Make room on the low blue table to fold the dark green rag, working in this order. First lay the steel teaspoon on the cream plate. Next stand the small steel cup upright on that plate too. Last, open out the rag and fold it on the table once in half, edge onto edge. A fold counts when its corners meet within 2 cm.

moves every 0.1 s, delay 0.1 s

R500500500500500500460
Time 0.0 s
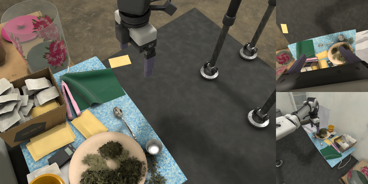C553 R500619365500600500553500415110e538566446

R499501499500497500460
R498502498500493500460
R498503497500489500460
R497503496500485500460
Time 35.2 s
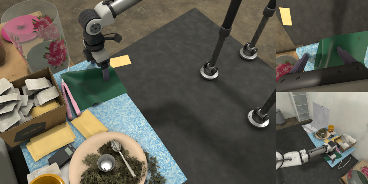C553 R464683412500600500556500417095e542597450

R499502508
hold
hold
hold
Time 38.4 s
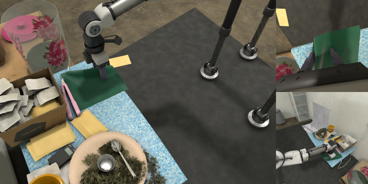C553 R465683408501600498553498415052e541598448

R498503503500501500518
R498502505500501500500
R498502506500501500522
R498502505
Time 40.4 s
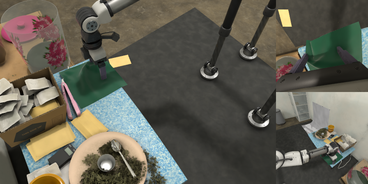C553 R463683413501600498553498415097e541597449

R506502504498487499500
R506502504499486499500
R506502504499485499500
R506502505499484499500
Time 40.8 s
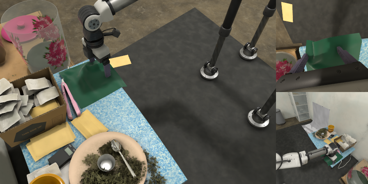C553 R465682415502600497569497428097e542596452

R506502505499485499500
R505502504499489498500
hold
R501503501500498499500
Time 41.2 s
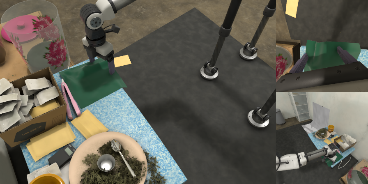C553 R466682416503600497579496439097e543596454

hold
hold
R501502500
R501502500499500499500
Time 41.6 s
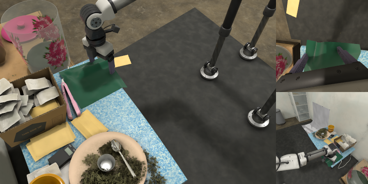C553 R466682416503600498580496440097e543596454

hold
hold
R500498500500501499500
R500495500500502499481
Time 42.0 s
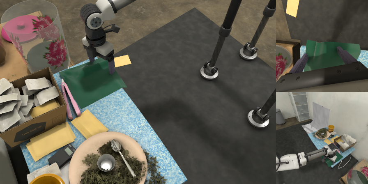C553 R466682416503600497579496439097e543596454

R498494501500507500500
R496496502500513500462
R494500502500517500500
R494502502501518500466
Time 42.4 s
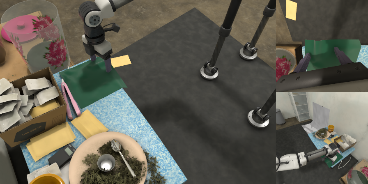C553 R465681417503600497568496427066e543596453

R494504501501517501500
R495505501501514501500
R497503501501508501500
hold
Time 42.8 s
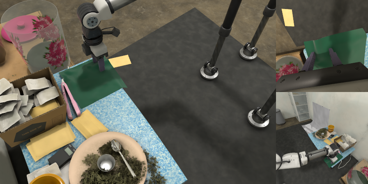C553 R463682417501600498553498415046e542597451

R500500500500500500500
hold
hold
hold
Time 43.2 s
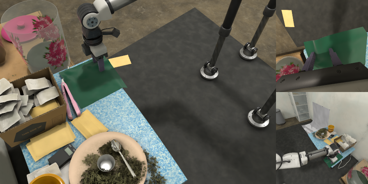C553 R463682417501600498553498415046e542597451

hold
hold
hold
hold
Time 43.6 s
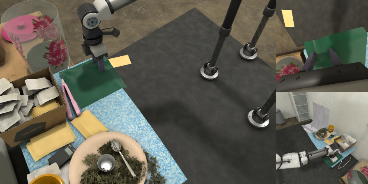C553 R463682417501600498553498415046e542597451

R500501500
R500502500501500501500
R500502500
R500502500500500501505
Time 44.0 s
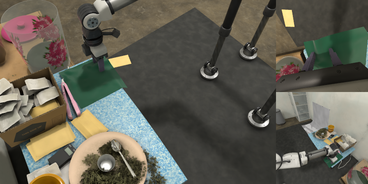C553 R463683417500600499553499415046e543598450

R499503499500500500500
R500503497
R500503495
R501503494
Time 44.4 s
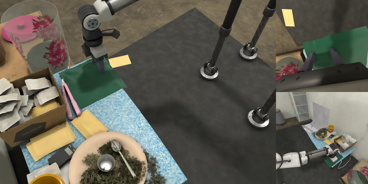C553 R462683417500600500553500415051e542597450

R501503495
hold
hold
hold
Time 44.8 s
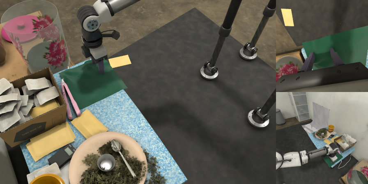C553 R462683416500600500553500415051e542598449

hold
hold
hold
hold
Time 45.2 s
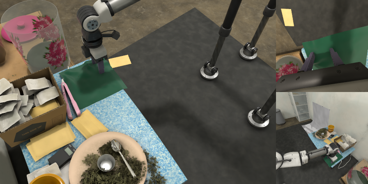C553 R462683416500600500553500415051e542598449

hold
hold
hold
hold
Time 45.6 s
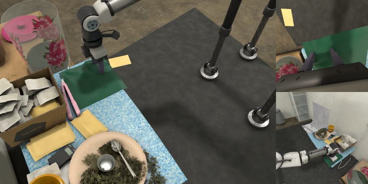C553 R462683416500600500553500415051e542598449

hold
hold
hold
hold
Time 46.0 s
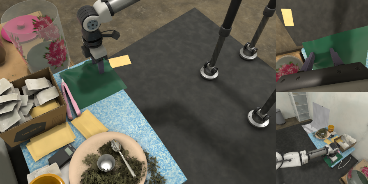C553 R462683416500600500553500415051e542598449

hold
hold
hold
hold
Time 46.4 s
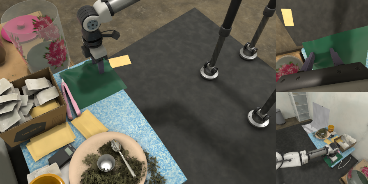C553 R462683416500600500553500415051e542598449

hold
hold
hold
hold
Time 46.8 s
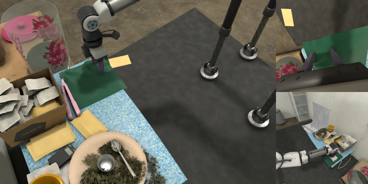C553 R462683416500600500553500415051e542598449

hold
hold
hold
hold
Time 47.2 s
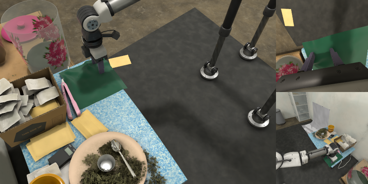C553 R462683416500600500553500415051e542598449

hold
hold
R500491497
R501484491500500500490
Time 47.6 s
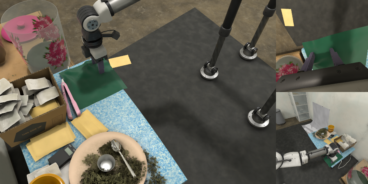C553 R463682415501600500553499415051e542598450

R499486475500501500475
R498494459
R497499451
R496499450
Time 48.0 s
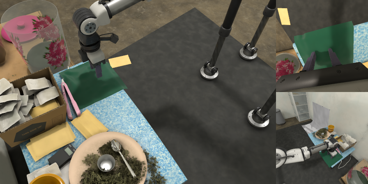C553 R462678401501600500552499415028e538597444

R496500449e482494472
R497500450e482493471
R497500455e485493472
R497501462
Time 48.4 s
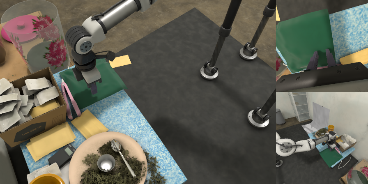C553 R460678381501600500552500415026e530594431

R499508476
R500513488
R500511497
hold
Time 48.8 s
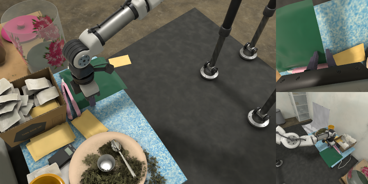C553 R460682374501600500552500415026e529594424

hold
hold
R500500500
hold
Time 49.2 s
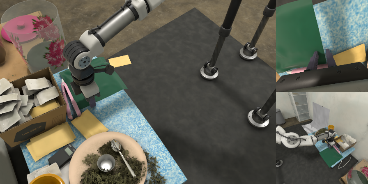C553 R460682374501600500552500415026e529594424

hold
hold
hold
hold
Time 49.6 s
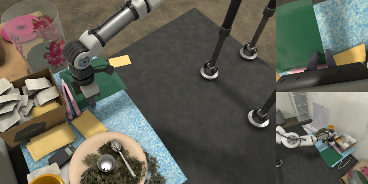C553 R460682374501600500552500415026e529594424

hold
R499501501
R499502501
hold
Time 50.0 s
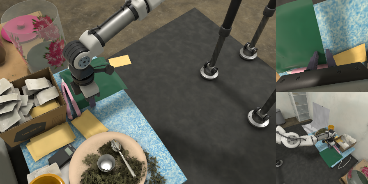C553 R460682374501600500552500415026e529594424

R500502500
R500503500
R500503500500500500474
hold
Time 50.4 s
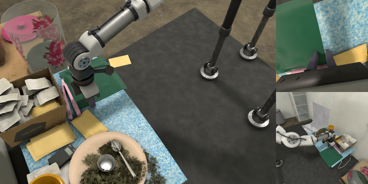C553 R460683374501600500552500415026e528594424

hold
hold
hold
hold
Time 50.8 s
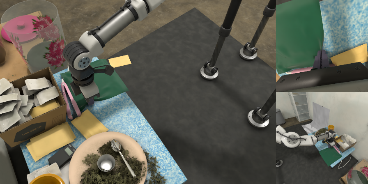C553 R459683374500600500552500415002e528594424

hold
hold
hold
hold
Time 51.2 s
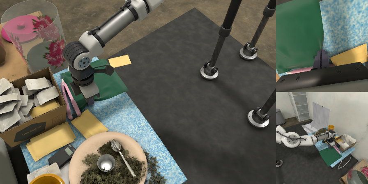C553 R459683374500600500552500415002e528594424

hold
hold
hold
hold
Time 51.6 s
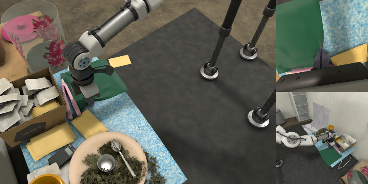C553 R459683374500600500552500415002e528594424

hold
hold
hold
hold
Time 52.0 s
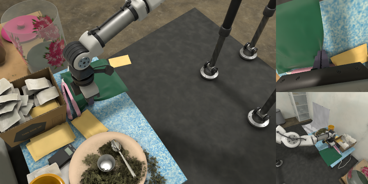C553 R459683374500600500552500415002e528594424

hold
hold
hold
hold
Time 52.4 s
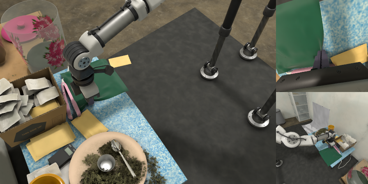C553 R459683374500600500552500415002e528594424

hold
R498490504
R496480508
R493472512500500501500
R492470514
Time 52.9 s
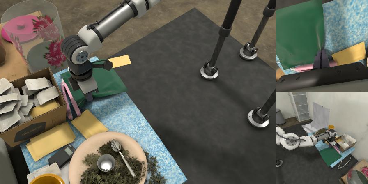C553 R458676377500600500552500415002e529593428

R489472518
R486475522
R484481525
R483485528499500500500e494489513
